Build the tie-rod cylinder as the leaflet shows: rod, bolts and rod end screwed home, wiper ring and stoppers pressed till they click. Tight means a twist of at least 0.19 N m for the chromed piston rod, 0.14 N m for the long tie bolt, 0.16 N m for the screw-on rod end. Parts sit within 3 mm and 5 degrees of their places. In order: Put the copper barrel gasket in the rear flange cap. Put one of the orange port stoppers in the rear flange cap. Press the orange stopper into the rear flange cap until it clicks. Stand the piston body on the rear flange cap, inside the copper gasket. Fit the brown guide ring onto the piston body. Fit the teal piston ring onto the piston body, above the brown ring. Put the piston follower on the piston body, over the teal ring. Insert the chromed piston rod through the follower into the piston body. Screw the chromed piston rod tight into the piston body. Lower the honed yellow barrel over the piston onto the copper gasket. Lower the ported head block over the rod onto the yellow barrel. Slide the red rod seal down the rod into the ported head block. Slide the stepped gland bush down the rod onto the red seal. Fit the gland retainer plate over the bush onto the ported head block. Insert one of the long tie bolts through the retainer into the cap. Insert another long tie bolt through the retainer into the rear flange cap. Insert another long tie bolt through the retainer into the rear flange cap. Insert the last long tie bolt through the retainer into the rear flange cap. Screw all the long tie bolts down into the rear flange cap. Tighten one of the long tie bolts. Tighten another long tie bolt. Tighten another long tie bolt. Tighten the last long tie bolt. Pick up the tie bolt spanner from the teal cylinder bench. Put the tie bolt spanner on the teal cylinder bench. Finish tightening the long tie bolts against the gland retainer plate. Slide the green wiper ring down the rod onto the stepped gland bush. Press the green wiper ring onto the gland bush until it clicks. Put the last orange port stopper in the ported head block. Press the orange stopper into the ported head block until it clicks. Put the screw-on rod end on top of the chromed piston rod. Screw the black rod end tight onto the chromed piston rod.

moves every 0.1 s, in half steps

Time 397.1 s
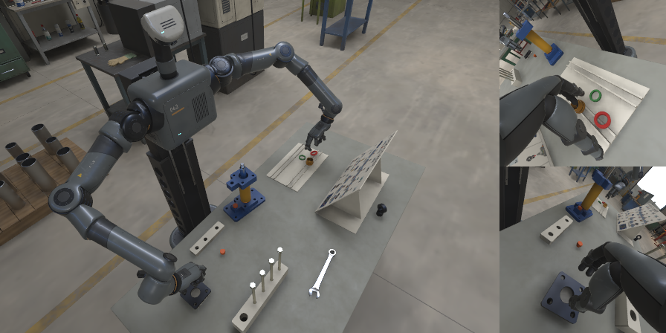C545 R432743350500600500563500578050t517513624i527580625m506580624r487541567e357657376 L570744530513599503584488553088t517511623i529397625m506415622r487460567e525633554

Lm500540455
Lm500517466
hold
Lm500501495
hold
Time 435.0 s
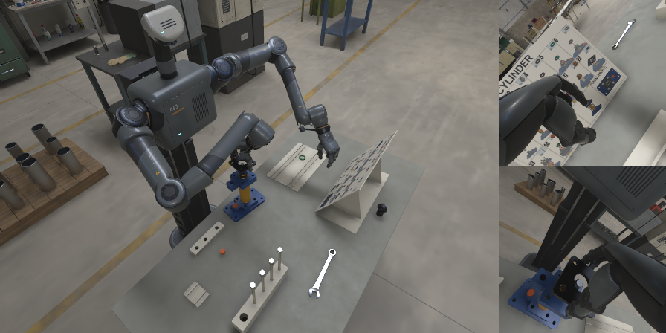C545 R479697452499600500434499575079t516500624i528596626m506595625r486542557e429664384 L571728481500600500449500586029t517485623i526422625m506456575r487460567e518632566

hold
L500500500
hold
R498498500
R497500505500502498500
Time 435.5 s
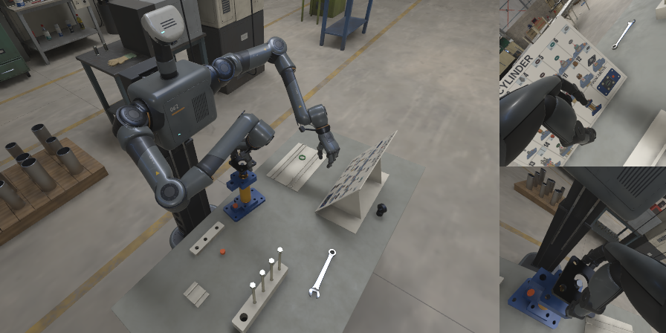C545 R479697452499600500435500576079t516500624i528596626m506595625r486542557e429664384 L571728481500600500449500586029t517485623i526422625m506456575r487460567e518632566

R497502505t502522500
R498502502
R500504502
R500508502
R498516500
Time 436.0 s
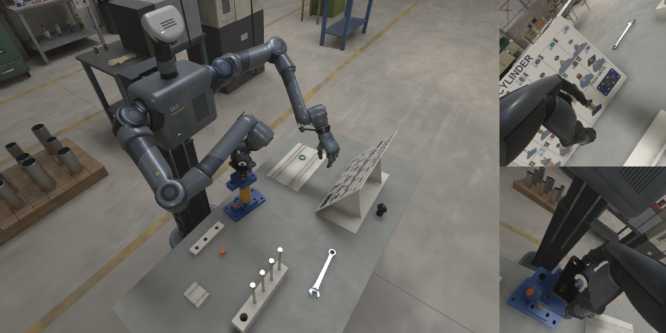C545 R479699453500600500435500576079t517500624i528596626m506595625r486542557e429665384 L571728481500600500449500586029t517485623i526422625m506456575r487460567e518632566

R498524500
R500530498
R498536500
R498534500
R500524500500500500500
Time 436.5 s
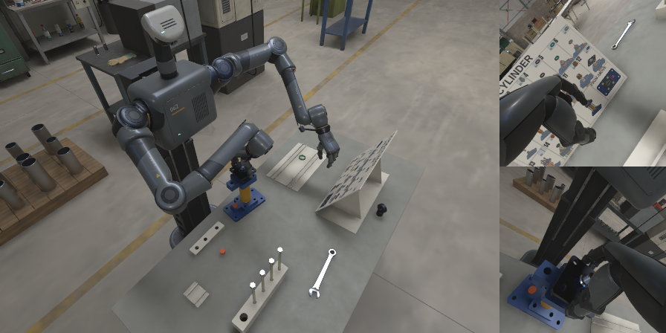C545 R478709452500600500435500576079t517500624i528596626m506595625r486542557e427668385 L571728481500600500449500586029t517485623i526422625m506456575r487460567e518632566

R500512500
hold
hold
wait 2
R500500500500498500500
R500504500
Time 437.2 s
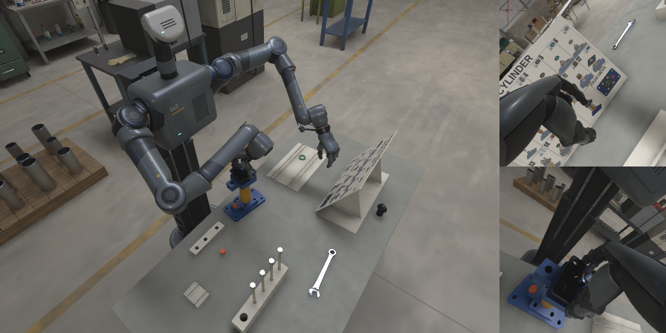C545 R478710452500600500435500576079t517500624i528596626m506595625r486542557e427669385 L571728481500600500449500586029t517485623i526422625m506456575r487460567e518632566

R498508500
R498510502
R498514500
R500516500
R500514500
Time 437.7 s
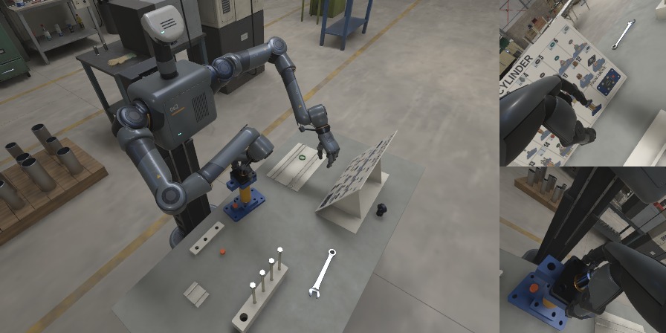C545 R478713452500600500435500576079t517500624i528596626m506595625r486542557e426670386 L571728481500600500449500586029t517485623i526422625m506456575r487460567e518632566

R500508502
hold
hold
R500502500t500516501i500495501m500489500 Lt500497500i500503500
Rt500506500i500498500m500496500 L497500496t500495500i499508500
R500500502t500499500i500501500m500501500 L487496476500502500500i499505500
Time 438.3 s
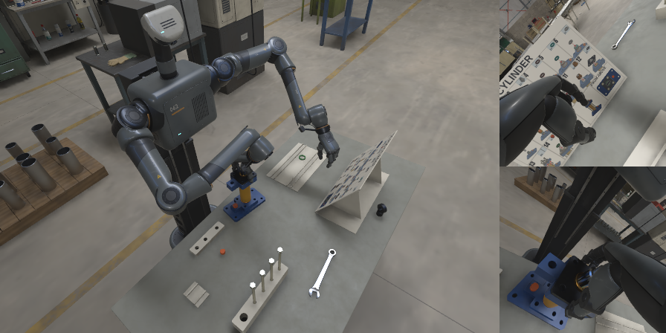C545 R479715453500600500435500576080t517499624i528596626m506595624r486542557e426671386 L571728480500600500449500586025t517483624i526425625m506456575r487460567e518633566

Rt500499500i500501500 L474490452500504500500t500496500i499505500
R502498502t500499500i500502500m500502500 L462486428500506500500t500496500i499504500
R505494503t500499501i500502500m500503500 L452484411498508500500t500496500
R512478512t500495500i500504499m500507500r500499501 L447482406498510500500t500496500
R524460520t500495499i501505498r500499505 L449482408498510500500t501496499i500505499m500500499
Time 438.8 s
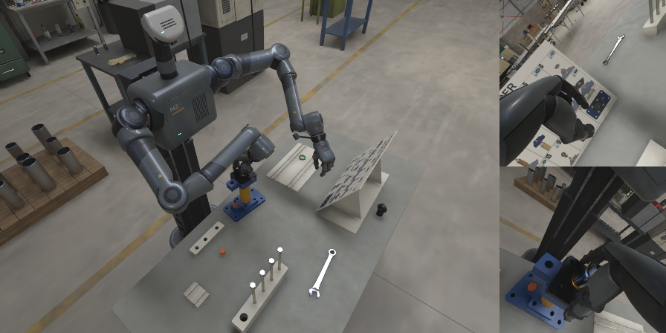C545 R480713454500600500435500576088t517495624i528600626m506599625r487542557e428670387 L560725461500600499455501589016t517477624i525432625m506456575r487460567e522638560

R537442532r500498506 L449482408498508500500t500499500i500501500m500501500e521526453
R541428535500502500500i500503499r500498506 L449482408498508500500t500499500i500499500m500501500e522526445
R528416519500512502500r500499505 L449482408498510498500m500500501e520526443
R506412497502522502500t500499500e503468483 L447484406498510498500
R477430464504528501500 L447482404498510500500
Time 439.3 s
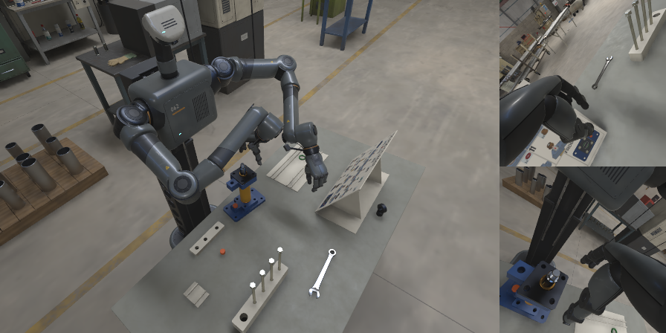C545 R488695460499600500439499579094t517491623i528600625m506603624r487540565e437662389 L549720438500600498462502592014t517475623i525432625m506457575r487460567e528646545

R455454435504532501500r500500501 L447480404498510500500
R444478421504532501500 L447482404498508500500
R443494417502528502500 L449482406498508498500
R443502417502526502500 L449482408498510498500
R443502417502528502500 L450482410498510500500e498506415
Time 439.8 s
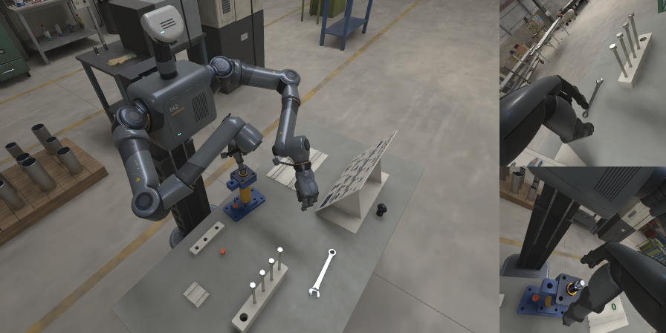C545 R474686439499600504466496594094t517491623i528600625m506603624r487540566e412663375 L533715409500600497471503596014t517475623i525432625m506456575r487460567e530652524

R443500415504528501500 L448482410498508500500e493500414
R443500415504526501500 L448480408498508498500
R441502416503526504500 L447480406498510498500
R441504418503528504500e387466495 L449482408498510500500
R444510419502530502500 L449482408498510500500
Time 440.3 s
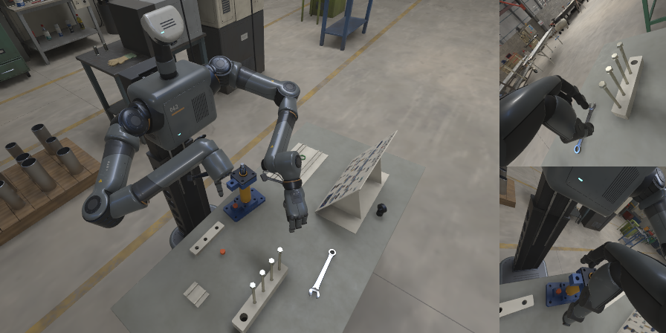C545 R458687416500600507492493599094t517491623i528600625m506603624r487540566e380658369 L520710384499600496480504598014t517475623i525432625m506456575r487460567e526652499

R449522424502530502500 L450482412496508499500
R458546439504532501500 L460486428496506499500
R469564455504532501500 L472490448498506500500
R483564475502524500500 L486492472
R494552491500518500500
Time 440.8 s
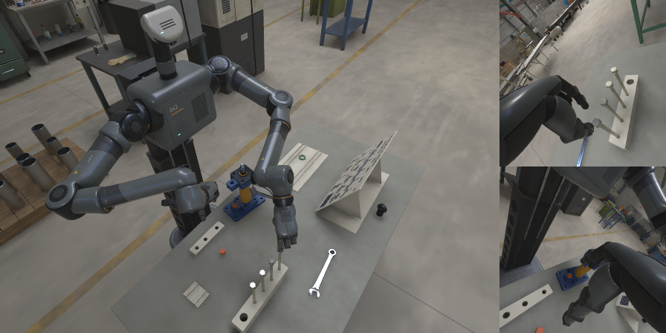C545 R448699401502599511520489597094t517491623i528600625m506603624r487540566e358653374 L510707366499600495486505599014t517475623i525432625m506456575r487460567e518651483

R500528500
R500508500
R500500500
hold
L500502500
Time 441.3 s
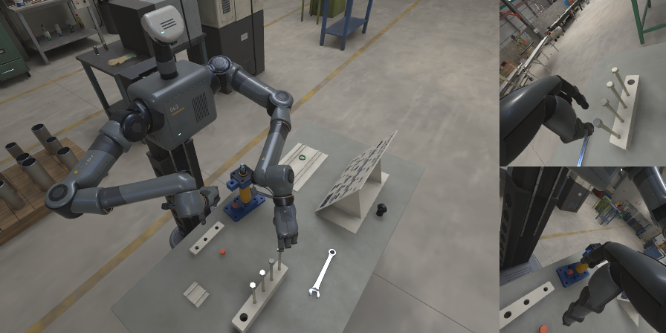C545 R448703401502599510524490597094t517491623i528600625m506603624r487540566e357654375 L511707366499600494486506599014t517475623i525432625m506456575r487460567e518652483

L500512500
L500524500500498500500e495506497
L500528500e495506497
L500528498
L500526498
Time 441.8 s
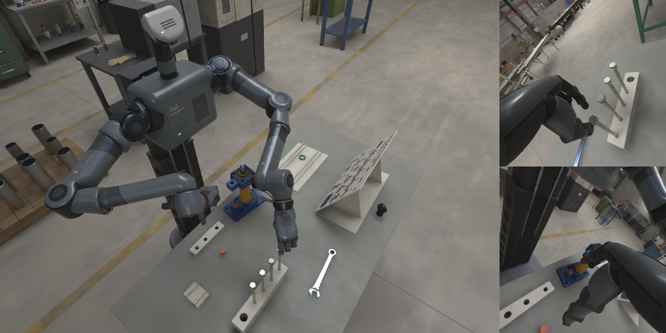C545 R448703401502599510524490597094t517491623i528600625m506603624r487540566e357653375 L511713366499600494485505599014t517475623i525432625m506456575r487460567e517653482

L498524500
L500518502
L500510502
L500504500
L500502500
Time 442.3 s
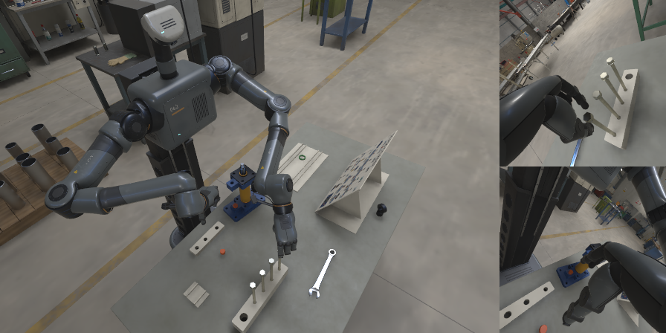C545 R448703401502599510524490597094t517491623i528600625m506603624r487540566e357653375 L510717366499600494485506599014t517475623i525432625m506456575r487460567e516656482

hold
L500500502500498500500
hold
hold
L500500500t500497500i500503500
L500502500t500495500i500505500
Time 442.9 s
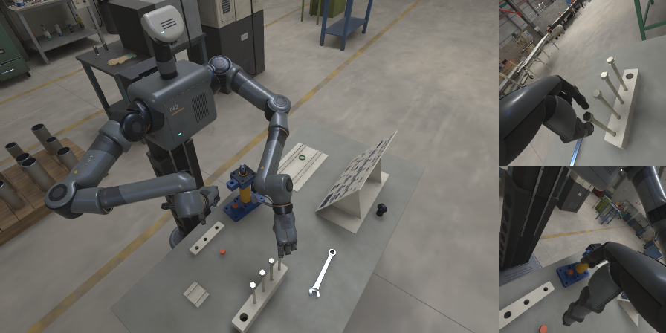C545 R448703401502599510524490597094t517491623i528600625m506603624r487540566e357653375 L511717366499600494484506599012t517473623i525433625m506456575r487460567e516656482

L500504500
L500504500t500496500i500505500
Lt500496500i500505500
L498502500i500505500
Lt500500499i500501500m500500499
